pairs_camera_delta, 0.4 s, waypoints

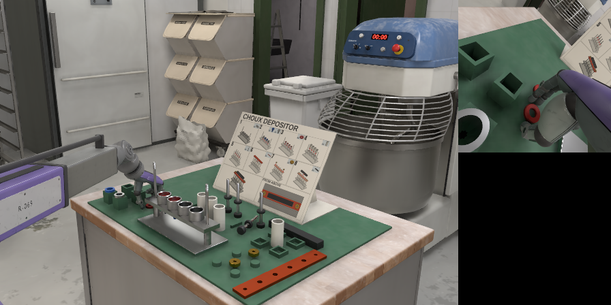R -267 167 1575, 0 96 29, 68 -21 70, 38, tips 15 21 122, 24 71 123, 6 76 123, -7 29 65, -17 31 57. Base. Camera 1550, 0 -95 -30

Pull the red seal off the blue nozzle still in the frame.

position x=-6 y=-44 z=-22 rotation rx=+0.1 ry=-0.4 rz=-0.3 grip=+2 thumb thumb_x=+0 thumb_y=-2 thumb_z=+0 index index_x=+0 index_y=+4 index_z=+0 middle middle_x=+0 middle_y=-1 middle_z=+0 ring ring_x=-1 ring_y=+2 ring_z=+13 little little_x=-1 little_y=+1 little_z=+13 | base forward=+0 left=+0 turn_left=+0.0
